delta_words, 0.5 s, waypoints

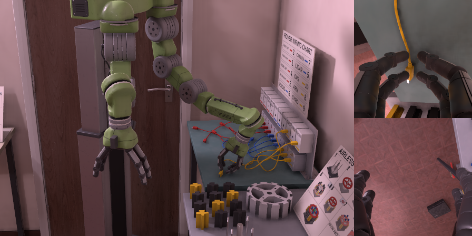R -153 622 1141, 0 100 0, 96 0 -29, 126, tips 18 -74 147, 18 74 147, -18 74 147, -18 -74 147. L 216 889 1696, -36 92 13, 87 38 -33, 11, tips 19 14 147, 18 -14 147, -18 -13 147, -18 14 147. Base. Camera 918, 0 37 93, 100 -1 0

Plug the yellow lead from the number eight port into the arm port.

R right 0 L right 1 down 3 near 1 tipaway 2 cw 2 tipleft 5t500500500i500500501m500500500r500500500 B500500500
